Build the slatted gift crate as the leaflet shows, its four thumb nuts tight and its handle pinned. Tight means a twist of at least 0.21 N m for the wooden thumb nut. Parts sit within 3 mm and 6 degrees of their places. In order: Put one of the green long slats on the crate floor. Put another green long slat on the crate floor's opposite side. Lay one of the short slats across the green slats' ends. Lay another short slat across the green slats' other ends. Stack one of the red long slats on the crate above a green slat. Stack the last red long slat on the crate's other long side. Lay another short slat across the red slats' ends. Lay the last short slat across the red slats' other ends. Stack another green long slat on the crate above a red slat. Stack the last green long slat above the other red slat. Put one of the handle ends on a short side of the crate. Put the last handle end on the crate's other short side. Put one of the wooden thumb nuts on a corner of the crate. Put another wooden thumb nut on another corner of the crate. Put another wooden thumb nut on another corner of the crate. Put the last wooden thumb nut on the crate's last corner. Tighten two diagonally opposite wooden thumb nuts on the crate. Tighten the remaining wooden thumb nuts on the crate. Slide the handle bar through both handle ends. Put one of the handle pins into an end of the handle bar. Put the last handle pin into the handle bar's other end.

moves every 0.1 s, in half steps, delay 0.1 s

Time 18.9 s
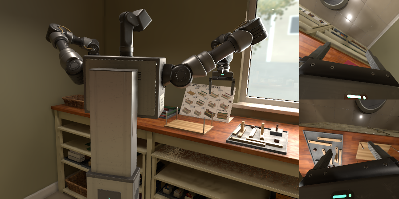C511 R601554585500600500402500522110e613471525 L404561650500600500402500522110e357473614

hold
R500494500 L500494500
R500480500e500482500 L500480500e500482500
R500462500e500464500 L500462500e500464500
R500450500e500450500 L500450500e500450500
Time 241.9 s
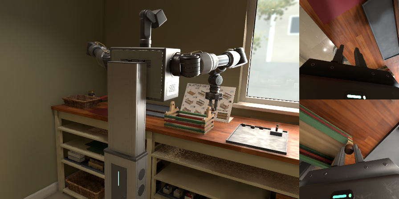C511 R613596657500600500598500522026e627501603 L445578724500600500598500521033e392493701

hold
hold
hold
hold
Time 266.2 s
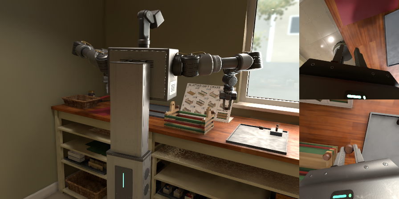C511 R636592656506598521598499478026e642505585 L420578715500600500593500538033e371493683

R378492492499456501500
R380490493499458501500e488484536
R377490496499456501500
R375488498499456501500
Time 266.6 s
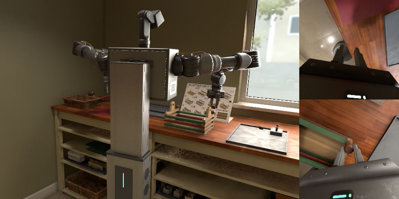C511 R610589655499598521599499510026e641504589 L420577715500600500593500538033e371493683

R374490499499456501500
R374492499499456501500
R375494498499458501500
R374492496499458501500e454486583
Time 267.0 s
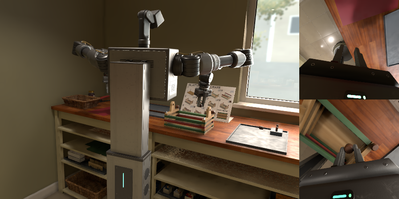C511 R586588654493598519592499539026e636501602 L420578715500600500593500538033e371493683

R374490494499456501500e442482588
R375492492500456500500
R374498491500456500500
R374504494501458501500
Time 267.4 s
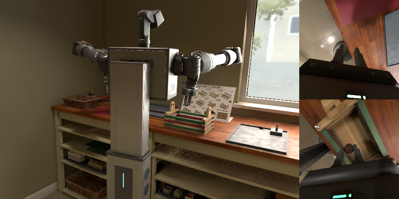C511 R562586653488598516577499564026e625499618 L420578715500600500593500538033e371493683

R375512495499458501500
R391524496499464501500
R414532498499470501500e431522559
R450532500501482501500e461524532
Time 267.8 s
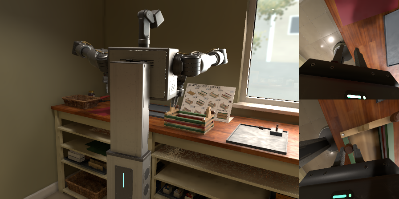C511 R541588652484598512560500580026e609501635 L420578715500600500593500538033e371493683

R482528499
R501518499
R506510500
hold
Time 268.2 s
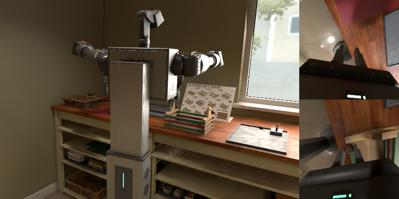C511 R535594653482598511553500585026e604505640 L420578715500600500593500538033e371493683

hold
hold
hold
hold
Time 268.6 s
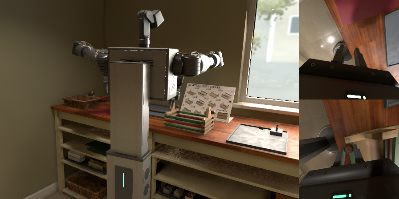C511 R535594653482598511553500585026e604506640 L420578715500600500593500538033e371493683

R501500499
hold
hold
hold
R489502506
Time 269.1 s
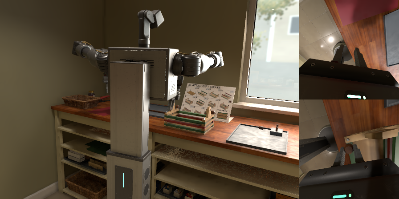C511 R535594652482598511553500585026e604506640 L420578715500600500593500538033e371493683

R479504510
R472504515
R474502516
R483504512
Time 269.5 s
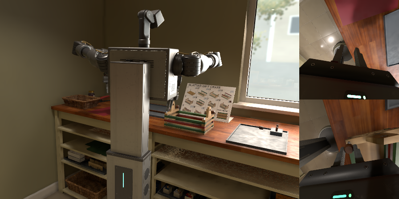C511 R532595654482598511553500585026e601506642 L420577715500600500593500538033e371493683

R495506506
R501506499
hold
R501500499
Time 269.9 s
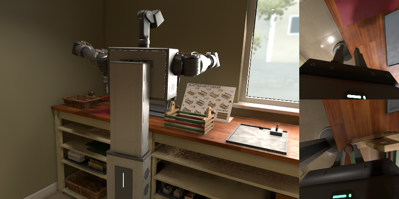C511 R530596656482598511553500585026e599507643 L420578715500600500593500538033e371493683

hold
hold
R500512500
R501522501
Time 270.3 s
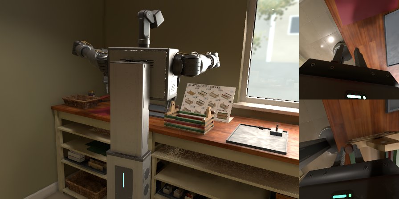C511 R530596656482598511553500585026e599508643 L420578715500600500593500538033e371493683

R501520501
hold
R500504500
hold
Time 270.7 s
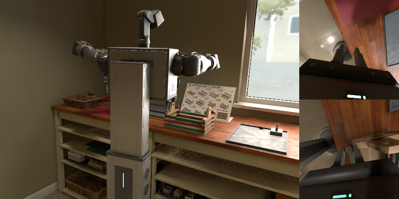C511 R530599656482598511553500585026e599510643 L420578715500600500593500538033e371493683

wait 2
R500502500
R500506500500500500514
R500506500500500500510
hold
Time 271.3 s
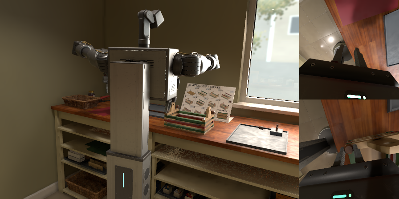C511 R530599656482598512553500585026e599511643 L420577715500600500593500538033e371493683

hold
hold
hold
hold
hold
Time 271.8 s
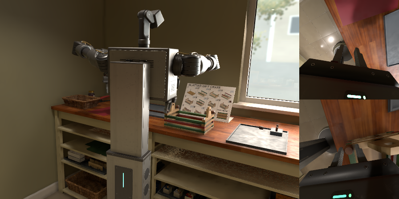C511 R530600656482598511553500585036e599511643 L420578715500600500593500538033e371493683

hold
R501500499
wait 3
R499480499
R499456499
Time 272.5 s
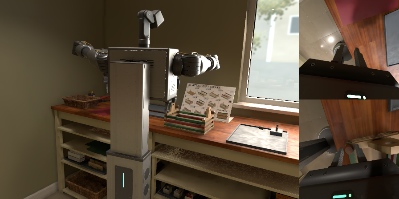C511 R530600656482598511553500585036e599511643 L420578715500600500593500538033e371493683

R499430499
R504424498500502500504
R535434500500510500500
R571452501500520503500e562456449
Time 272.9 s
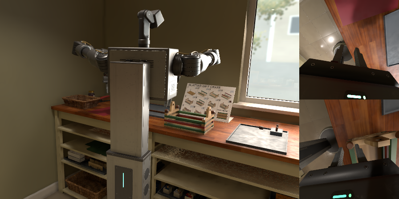C511 R530587656482598512554499584038e600502642 L420578715500600500593500538033e371493683

R602476503502528504500
R616490502502532504500
R622502499503532503500
R624506497503532503500
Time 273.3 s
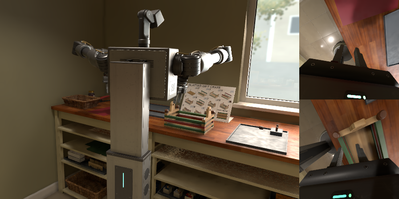C511 R547583656483597515567500574040e615497630 L420578715500600500593500538033e371493683

R623512495503534503500
R622514497503534503500
R626516498504534501500e562518399
R629514498504532501500e554514399
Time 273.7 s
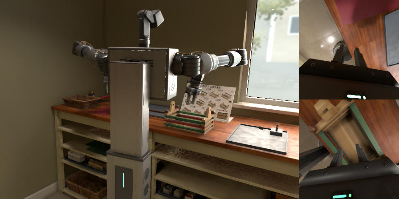C511 R574585656485596522583501556040e631501611 L420578715500600500593500538033e371493683

R630512499504532501500e543512405
R629512498504532501500
R623514498504534501500
R622514499504534501500
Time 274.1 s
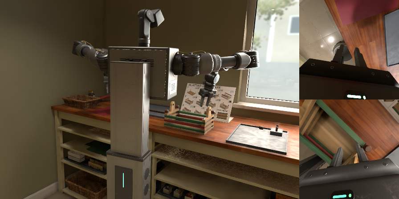C511 R599587655489596527593501536040e640504592 L420578715500600500593500538033e371493683

R623512501504534498500
R629510501504532498500
R630510499506532500500
R629512495506532500500
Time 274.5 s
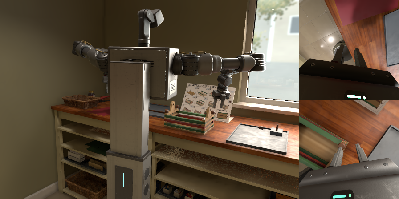C511 R620590655494595531598500517040e644507579 L420578715500600500593500538033e371493683

R629512495504534498500e505506469
R632512498504534498500e501502484
R629510501504534498500
R629512501504534498500
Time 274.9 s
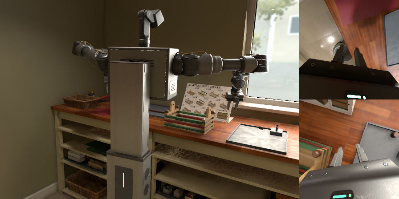C511 R645592654501594534600500495040e645509572 L420577715500600500593500538033e371493683

R624516499504534498500
R624522499506532497500
R617524501506532497500
R616524502506532497500
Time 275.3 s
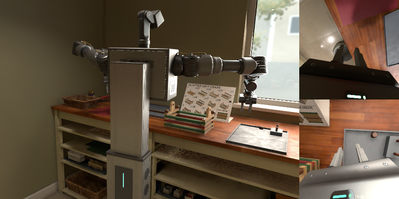C511 R670595654509593535596501473040e645511574 L420577715500600500593500538033e371493683

R613532502503532497500
R609544501503530497500
R589564502503524497500
R566576500503518497500
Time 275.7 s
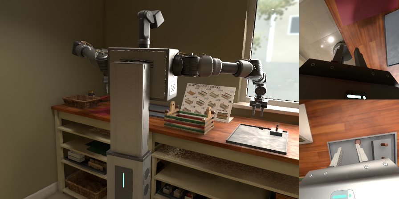C511 R694603654518592535588501452040e643517584 L420578715500600500593500538033e371493683

R537570499503510497500
R513550498501506499500
R500526500
hold
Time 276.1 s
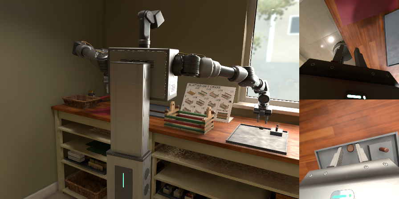C511 R701615653521591534584501446040e639528594 L420578715500600500593500538033e371493683

hold
hold
hold
hold
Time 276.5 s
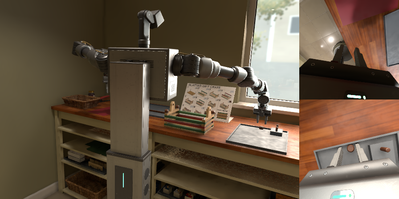C511 R701615654522591534584500446040e638529594 L420578715500600500593500538033e371493683

R499516499
R497532500
R497540500
R500534500
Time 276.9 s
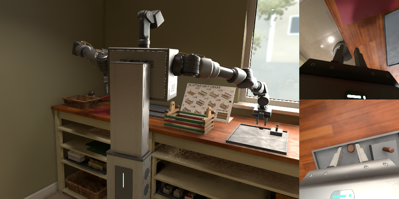C511 R701619654521591534584500446040e637531596 L420577715500600500593500538033e371493683

R501528499
R503520497
R500514497
hold
